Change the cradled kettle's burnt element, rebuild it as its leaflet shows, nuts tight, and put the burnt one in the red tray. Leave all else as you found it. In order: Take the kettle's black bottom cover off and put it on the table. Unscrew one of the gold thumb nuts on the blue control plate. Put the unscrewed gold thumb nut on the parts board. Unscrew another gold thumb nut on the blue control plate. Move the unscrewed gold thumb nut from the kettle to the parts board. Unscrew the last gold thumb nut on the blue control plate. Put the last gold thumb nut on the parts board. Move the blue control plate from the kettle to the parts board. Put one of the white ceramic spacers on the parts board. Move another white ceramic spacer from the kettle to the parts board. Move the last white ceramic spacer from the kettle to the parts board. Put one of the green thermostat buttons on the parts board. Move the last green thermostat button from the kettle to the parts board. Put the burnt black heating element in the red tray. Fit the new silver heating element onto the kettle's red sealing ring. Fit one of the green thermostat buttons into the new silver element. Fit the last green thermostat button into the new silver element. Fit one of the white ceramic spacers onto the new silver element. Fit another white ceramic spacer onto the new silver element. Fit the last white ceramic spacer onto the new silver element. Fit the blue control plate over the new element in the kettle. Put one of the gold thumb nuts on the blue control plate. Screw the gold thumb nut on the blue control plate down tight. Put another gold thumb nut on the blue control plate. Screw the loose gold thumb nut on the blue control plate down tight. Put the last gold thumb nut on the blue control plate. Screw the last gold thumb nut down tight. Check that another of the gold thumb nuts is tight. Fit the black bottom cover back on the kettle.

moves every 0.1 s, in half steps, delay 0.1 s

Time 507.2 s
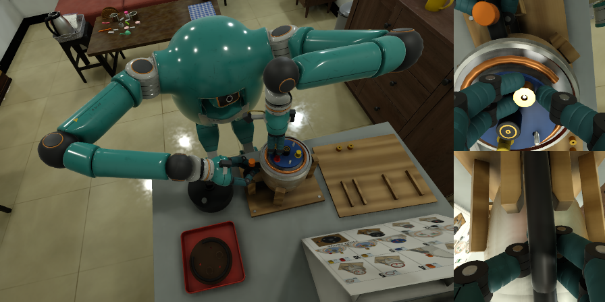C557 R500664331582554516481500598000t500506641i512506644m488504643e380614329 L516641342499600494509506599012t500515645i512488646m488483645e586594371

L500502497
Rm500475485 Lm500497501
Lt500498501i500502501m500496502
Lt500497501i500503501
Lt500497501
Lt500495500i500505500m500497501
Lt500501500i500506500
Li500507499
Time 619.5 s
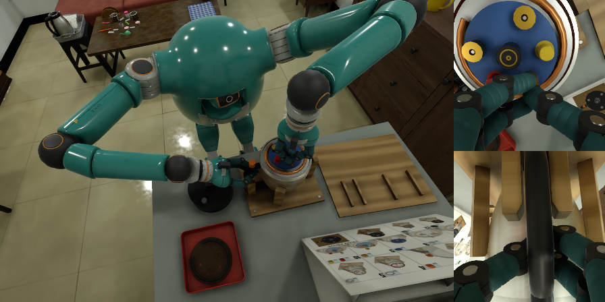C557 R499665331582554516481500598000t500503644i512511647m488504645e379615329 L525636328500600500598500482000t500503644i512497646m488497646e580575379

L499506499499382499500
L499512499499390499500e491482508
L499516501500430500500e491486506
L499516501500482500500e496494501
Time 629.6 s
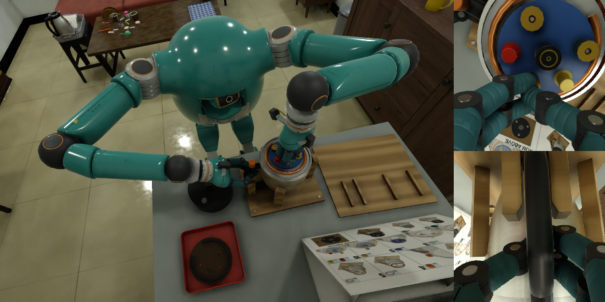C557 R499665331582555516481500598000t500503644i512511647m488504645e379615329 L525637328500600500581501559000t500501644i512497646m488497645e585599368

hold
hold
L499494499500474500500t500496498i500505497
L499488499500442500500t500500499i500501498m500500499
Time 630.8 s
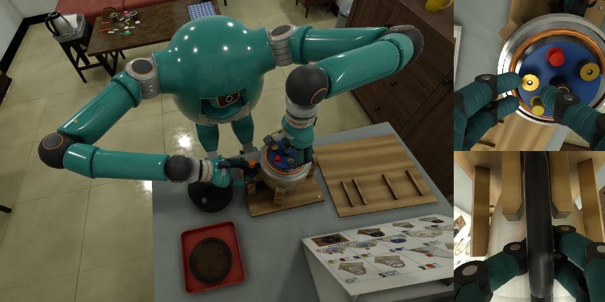C557 R499665331582554516481500598000t500503644i512511647m488504645e379615329 L525635328502600498443503582017t500518645i512484647m488484646e585592371

L499498499499394499500
L499498499497396497500
L497500500499396496500
L497498500500394497500e490478504
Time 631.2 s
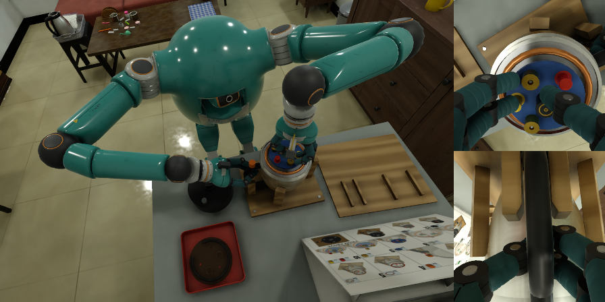C557 R499665331582554516481500598000t500503644i512511647m488504645e379615329 L526634328504600499404504527017t500518645i512484647m488484646e584589371

L500498500500394497500
L500498500500402497500
L499500499499440499500
L499500499500478500500
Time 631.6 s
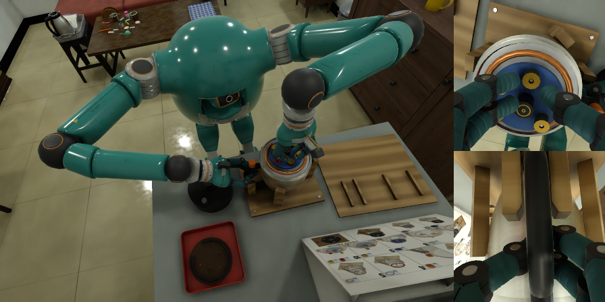C557 R499665331582554516481500598000t500503644i512511647m488504645e379615329 L526634328505600502412505454017t500518645i512484647m488484646e582585372

hold
hold
L496518499
L493532499499502499500
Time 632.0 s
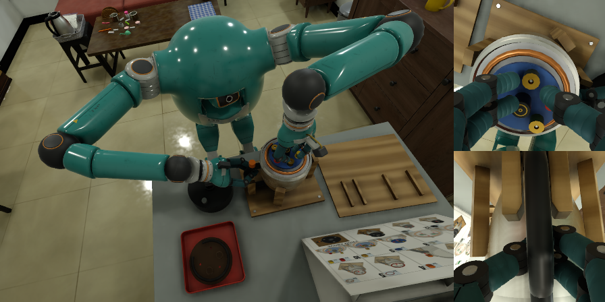C557 R499665331582554516481500598000t500503644i512511647m488504645e379615329 L525635328504600503412505452017t500518645i512484647m488484646e582586372

L496536499
L497532500
L499520501
hold
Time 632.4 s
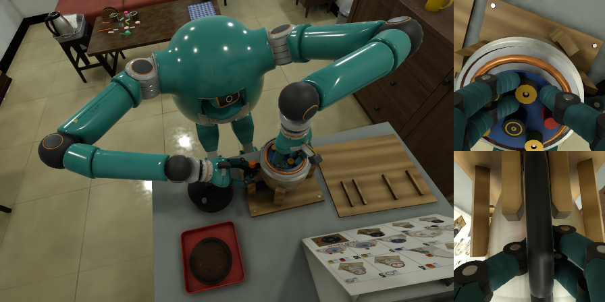C557 R499665331582554516481500598000t500503644i512511647m488504645e379615329 L525641328505600502412505453016t500517645i512484647m488485646e582588371

L500504500
Lt500496501i500504500m500503501
Li500505500
Lt500495500i500505500m500504500
Lt500494500i500500499m500500499
Lt500497499i500503499m500503499
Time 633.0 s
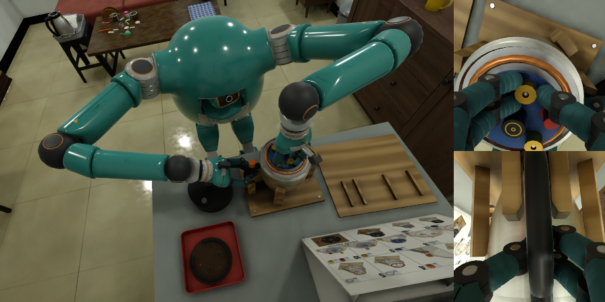C557 R499665331582554516481500598000t500503644i512511647m488504645e379615329 L525641328505600502412505453010t500513646i512486647m488485647e582588371

Lt500492496i500508497m500508497
Lt500487494i500513496m500513496
Lt500486493i500513495m500513495
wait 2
Lt500477488i500518492m500519492
L500502497500504500500t500466478i500528485m500528485
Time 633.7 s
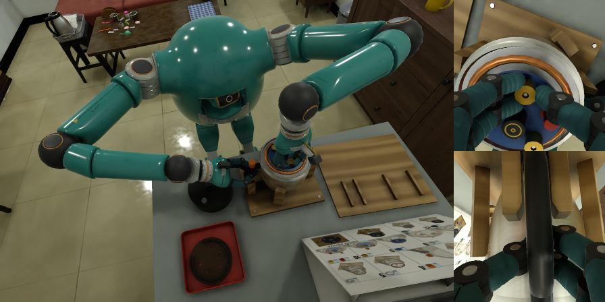C557 R499665331582554516481500598000t500503644i512511647m488504645e379615329 L525642328505600502412505453007t500512645i512488646m488488646e582588371

L500502497500522500500t500465476i500529484m500529484
L500502497500542500500m500529484e500500500
L500502497500552500500
L500502497500552500500i500529484m500529484
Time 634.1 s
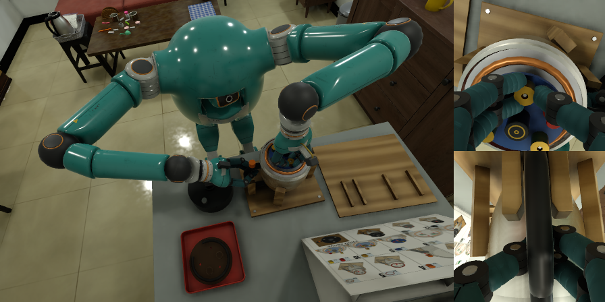C557 R499665331582554516481500598000t500503644i512511647m488504645e379615329 L525642328505600501404505472004t500511644i512489646m488489646e583589371

L500502497500534500500
L501502496500514500500
hold
hold
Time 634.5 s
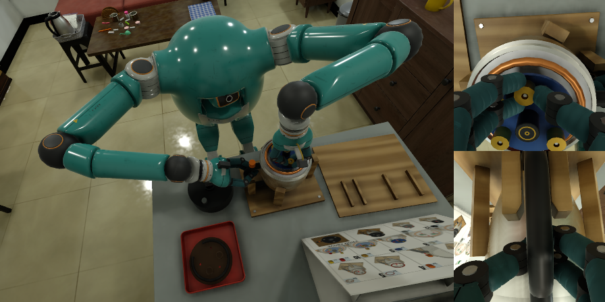C557 R499665331582554516481500598000t500503644i512511647m488504645e379615329 L525642328505600500401505491004t500511644i512489646m488489646e583590371

L499502496500524500500
L499502496500548500500
L499502496500556500500
L499502496499554501500
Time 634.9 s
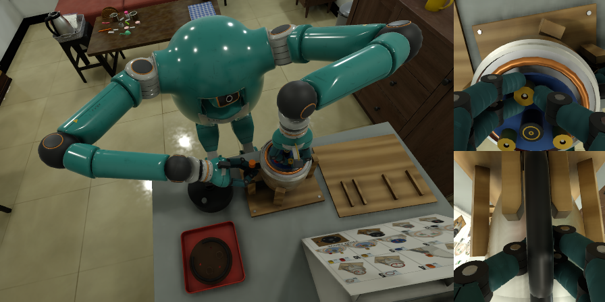C557 R499665331582555516481500598000t500503644i512511647m488504645e379615329 L525642328506600499401506512004t500510644i512489646m488489646e583591370

L499502496499536501500e503500503
hold
hold
L497502494500526500500
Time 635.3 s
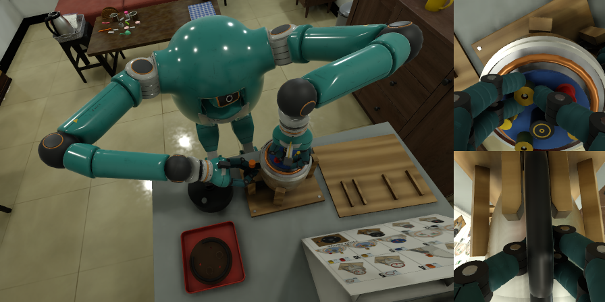C557 R499665331582554516481500598000t500503644i512511647m488504645e379615329 L525642329505600498405506531004t500510644i512489646m488489646e584591371

L497502494500544500500t500467477i500530482
L497502494499534501500
L497502494499516501500
hold
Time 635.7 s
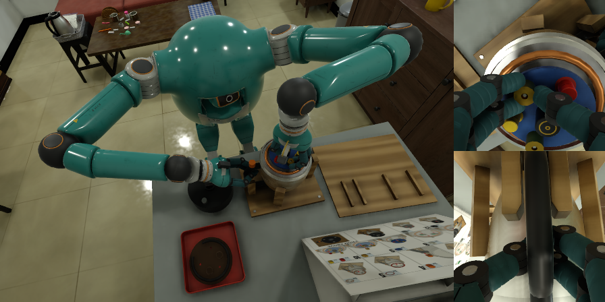C557 R499665331582555516481500598000t500503644i512511647m488504645e379615329 L525642329505600497413506549004t500511644i512488646m488490646e584592371

hold
L499502496
L500502497t500474484i500524487m500521489
Lt500491496i500509497m500508497
Rt500505498 Lt500501500i500499500m500499500
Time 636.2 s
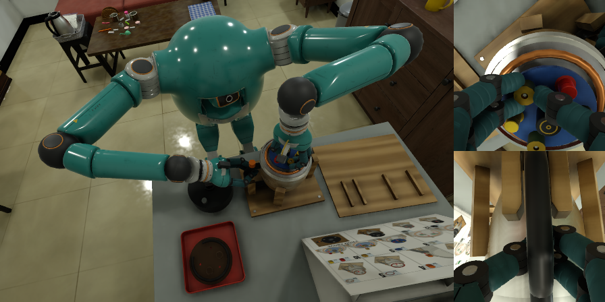C557 R499665331582554516481500598000t500503644i512511647m488504645e379615329 L525642329505600497414506550005t500511644i512487647m488490646e584592371

Lt500502500i500499500m500498500
Lt500502500i500498500m500497500
hold
L497500497
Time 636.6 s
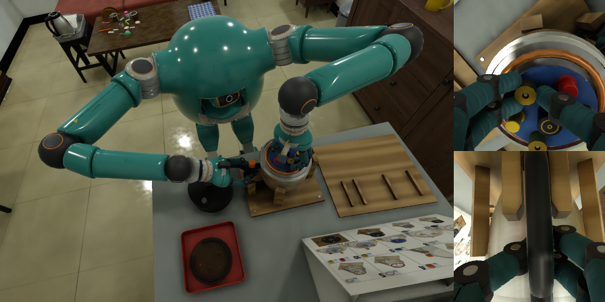C557 R499665331582554516481500598000t500503644i512511647m488504645e379615329 L525642329505600497414506551010t500513644i512485647m488487646e585592371

L499496499m500499500
L499490499
L499482499
L497478500500494500500t500500499
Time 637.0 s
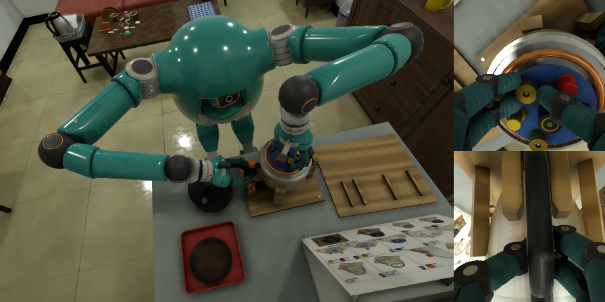C557 R499665331582554516481500598000t500503644i512511647m488504645e379615329 L525640329504600497414506551013t500515645i512485647m488485646e585592371

L499480499500462500500i500499500m500499500
L499484499500428500500t500501501e489478503
L499486499501412499500t500502501
L500484500501408499500t500502501m500499500
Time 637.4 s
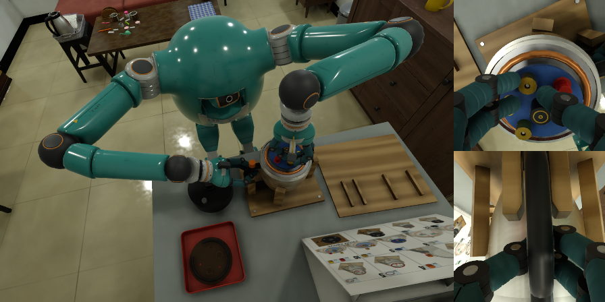C557 R499665331582554516481500598000t500503644i512511647m488504645e379615329 L525636329505600499402505517014t500515644i512484647m488485646e583589371

L501488499499410499500t500502501
L504494499499416499500
L503496500500448500500
L500498500500480500500
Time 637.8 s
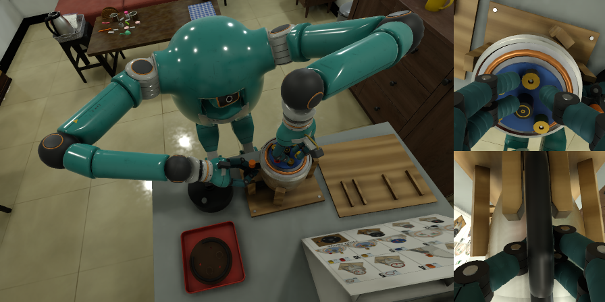C557 R499665331582554516481500598000t500503644i512511647m488504645e379615329 L526634329505600502411505454016t500517646i512484647m488484646e582586372

hold
hold
L496516496e497500497
L493530496e497504494
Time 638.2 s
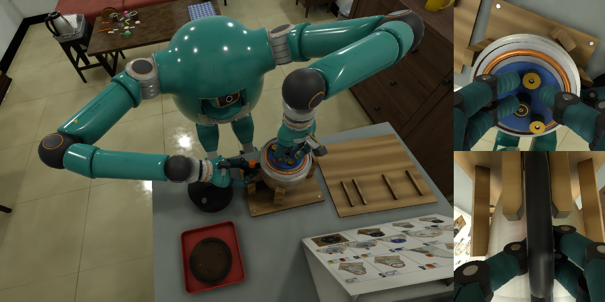C557 R499665331582554516481500598000t500503644i512511647m488504645e379615329 L526634328505600502412505452016t500517646i512484647m488484646e582585372

Rt500505497 L494534497
L499532499
L499520499
L497508500
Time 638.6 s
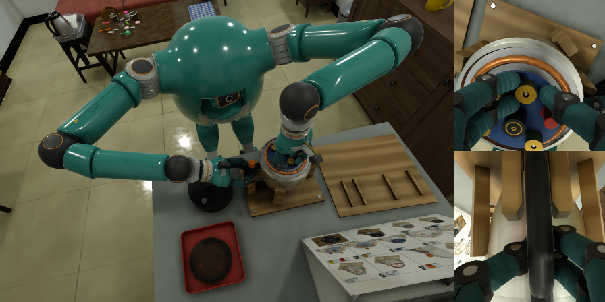C557 R499665331582554516481500598000t500503644i512511647m488504645e379615329 L525641328505600502412505453016t500517646i512484647m488485646e582587371

Lt500496500i500505500
Lt500495500
Li500506499m500499500
Lt500495500i500501499
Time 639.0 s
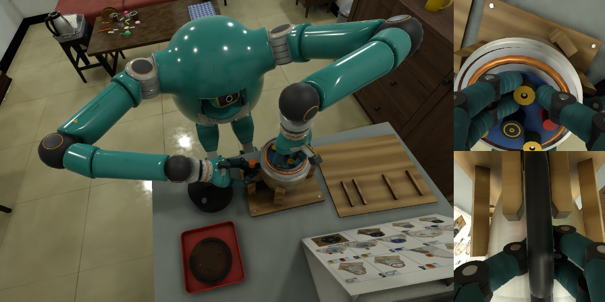C557 R499665331582554516481500598000t500503644i512511647m488504645e379615329 L525641328505600502412505453011t500513645i512486647m488484646e582587371

Lt500498499i500504498m500501500
Lt500493497i500508497m500505499
Lt500489494i500513495m500510496
Lt500487494i500514495m500511496
hold
Lm500509497
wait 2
Lt500478488i500519491m500516493
L500502500501504499500t500468478i500529484m500525487
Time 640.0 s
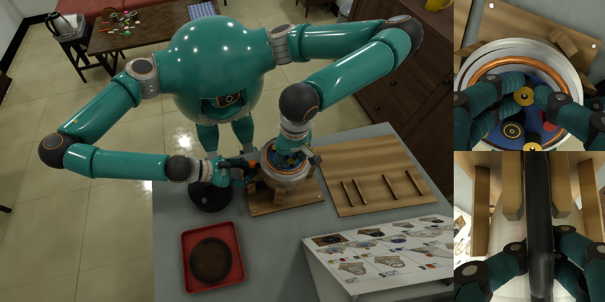C557 R499665331582554516481500598000t500503644i512511647m488504645e379615329 L525642328505600502412505453006t500511644i512488646m488487645e582588371

L500500500501522499500t500466476i500530483m500526486
L499500499500542500500
L500500497500550500500t500467477
L500500497500548500500m500526487
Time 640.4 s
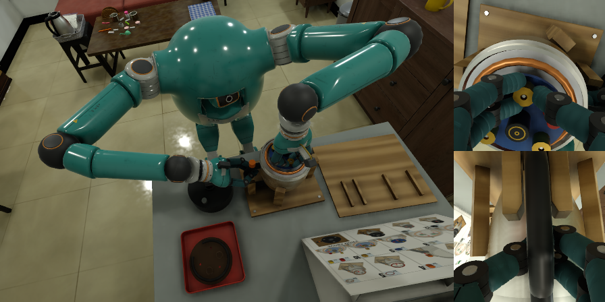C557 R499665331582554516481500598000t500503644i512511647m488504645e379615329 L525642328505600502404506471004t500510644i512489646m488487645e582588370

L500500497500532500500
hold
hold
L501500496499524501500e501496504
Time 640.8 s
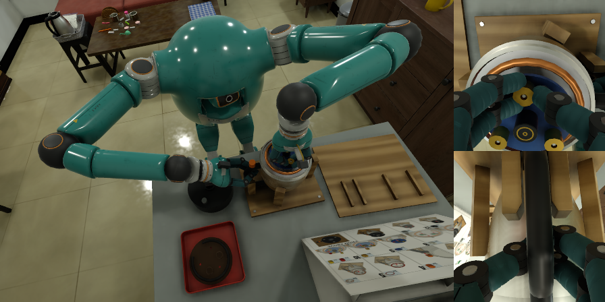C557 R499665331582554516481500598000t500503644i512511647m488504645e379615329 L525642328506600501401506488004t500510644i512489646m488488645e582590370

L500500497499546501500
L500500497499554501500
L500500497499550501500
L500500494499532501500
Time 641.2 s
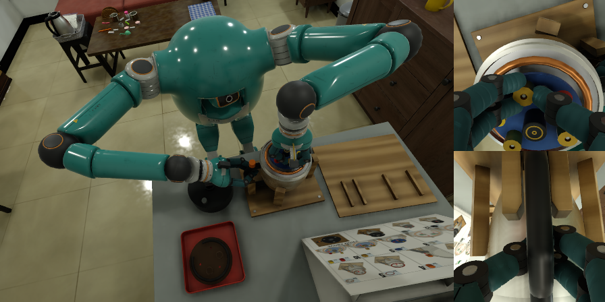C557 R499665331582554516481500598000t500503644i512511647m488504645e379615329 L525642328506600500402506518004t500510644i512489646m488488645e583590370

L500500494
hold
hold
L500500494499524501500
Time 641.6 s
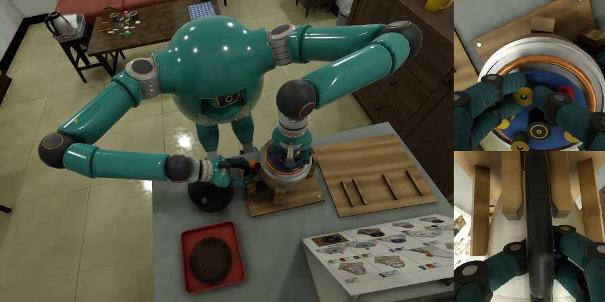C557 R499665331582554516481500598000t500503644i512511647m488504645e379615329 L525642329506600499404506526004t500510644i512489646m488488645e583590370

L499500496499542501500
L499500496499532501500
hold
hold
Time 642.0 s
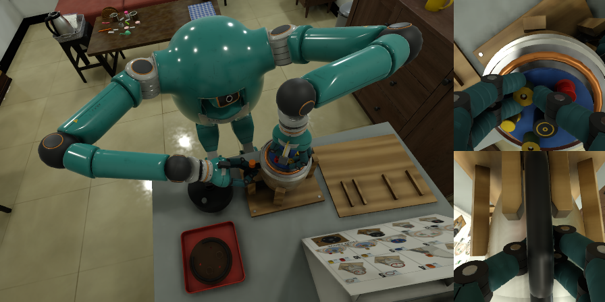C557 R499665331582554516481500598000t500503644i512511647m488504645e379615329 L525642329506600498410506544004t500510644i512489646m488488645e584591370

L500500494
L500500497t500474485i500523488m500520490
Lt500491496i500508497m500507497
Lt500501500i500499500m500499500
Lt500502500i500498500m500498500
Li500498500
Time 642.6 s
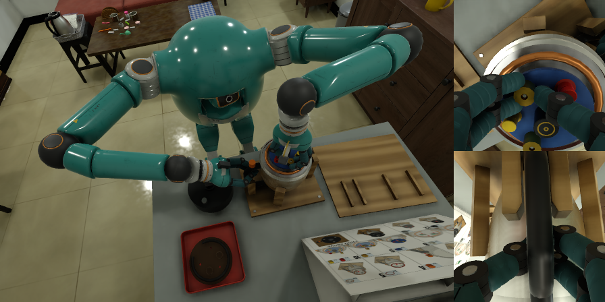C557 R499665331582554516481500598000t500503643i512511647m488504645e379615329 L525642329505600497410506544008t500512644i512487647m488487646e584591371

L500502497500502500500
L499500499
L499496499
L499490499
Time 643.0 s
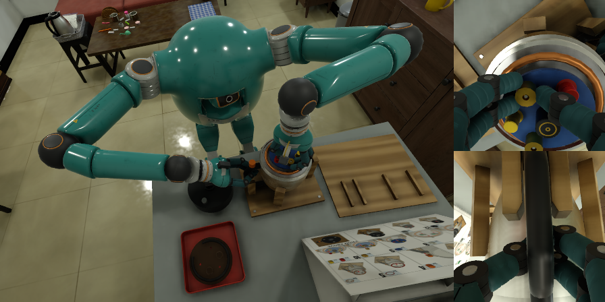C557 R499665331582554516481500598000t500503643i512511647m488504645e379615329 L525641328505600498411505545011t500513644i512486647m488484646e584592371

L499482501t500499499
L499476501500494500500t500499499
L499480499500464500500e493480504
L499484499501434499500t500502501i500498500
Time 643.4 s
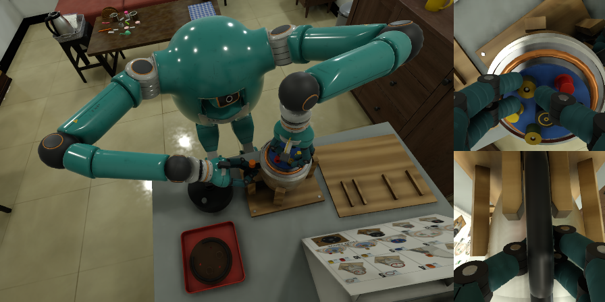C557 R499665331582554516481500598000t500503643i512511647m488504645e379615329 L525638329505600498409505540010t500513644i512486647m488485645e584590371

L499486499500418497500t500503501m500499501
L500486500499416499500t500504502i500498500
L501488499499416499500t500503501
L504494499500420500500e496484507
